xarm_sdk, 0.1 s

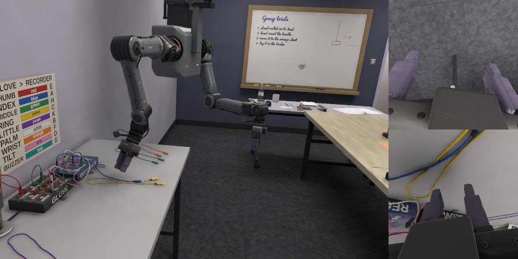R 19 -574 872, -16 -48 -86, 95 -32 0, 32. L 489 49 875, 0 0 -100, 0 -100 0, 94. Base. Camera 804 -1567 1436, -38 88 -29, 91 41 5
right.set_servo_cartesian([19.4, -573.6, 872.4, 179.9, 30.5, 71.3])
right.set_gripper_position(286)
left.set_servo_cartesian([489.3, 48.9, 874.8, -180.0, 0.0, 0.0])
left.set_gripper_position(850)
base.move(0.0, 0.0, 0.0)

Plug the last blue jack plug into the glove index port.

right.set_servo_cartesian([23.9, -573.5, 872.2, 179.7, 32.4, 80.1])
left.set_servo_cartesian([489.1, 48.8, 874.7, -180.0, 0.0, 0.0])
